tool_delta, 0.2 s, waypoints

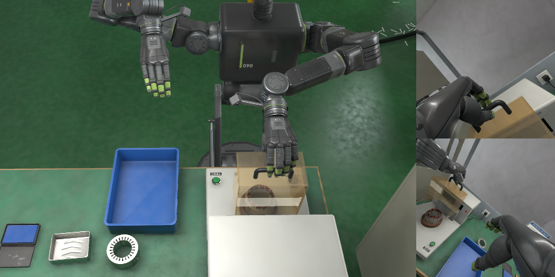R -119 796 849, 8 97 -24, 15 -25 -96, 84, tips 15 0 126, 21 98 126, 4 101 126, -12 101 122, -28 101 104. L 165 832 568, 1 80 -60, -1 60 80, 11, tips 15 -25 126, 21 -49 124, 4 -52 123, -13 -50 121, -28 -52 109. Camera 1178, 1 78 63, 100 -1 0

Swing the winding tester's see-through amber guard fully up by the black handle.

R491496548486502492502t500497498i500498499m500496499r500496500l500499501 L495501471499500500499t500495498i500491501m500492501r500491500l500492500
